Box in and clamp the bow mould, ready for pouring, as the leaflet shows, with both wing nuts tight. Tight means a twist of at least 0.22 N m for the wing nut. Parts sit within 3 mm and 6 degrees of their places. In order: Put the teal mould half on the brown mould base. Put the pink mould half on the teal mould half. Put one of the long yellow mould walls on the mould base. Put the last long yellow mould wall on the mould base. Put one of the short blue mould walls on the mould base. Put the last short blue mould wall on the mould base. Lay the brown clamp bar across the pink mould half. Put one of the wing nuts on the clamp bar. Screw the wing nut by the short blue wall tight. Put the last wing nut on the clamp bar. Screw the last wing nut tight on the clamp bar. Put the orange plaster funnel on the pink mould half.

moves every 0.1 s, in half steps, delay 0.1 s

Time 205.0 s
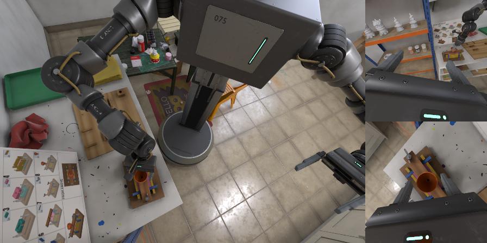C563 R486682273496592461401500510072e438601332 L607603259413528460472539588110e706610331

R507432552e486428488
R507450568e488426490
R508470572e494434491
R506480562e499450492
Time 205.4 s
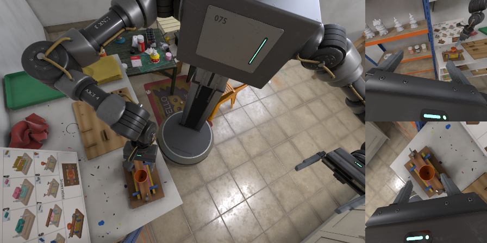C563 R487669281496592460401500510072e436588331 L607603259413528460472539588110e706610331

R505488542e503472495
R504494526e502488498
R502498514e502490498
R502500510e502490498
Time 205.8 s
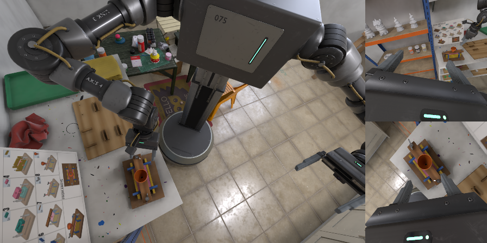C563 R488665290496592461401500510072e435581330 L607603259413528460472539588110e706610331

R501500506e504488497
Re504488497
hold
hold
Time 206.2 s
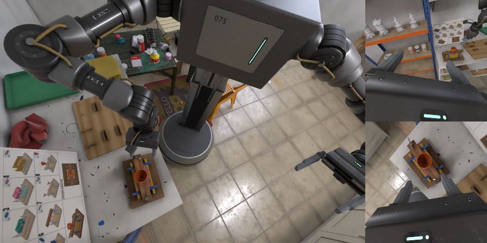C563 R488665291495592461401499510072e436578329 L607603259413528460472539588110e706610331

hold
hold
hold
hold
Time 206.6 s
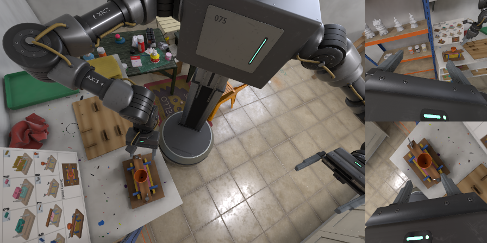C563 R488665291496592461401500510072e436577329 L607603259413528460472539588110e706610331

hold
hold
hold
hold
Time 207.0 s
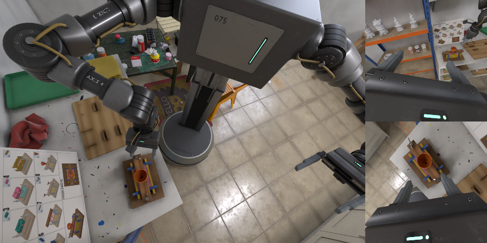C563 R488665291496592461401500510072e436577329 L607603259413528460472539588110e706610331

done
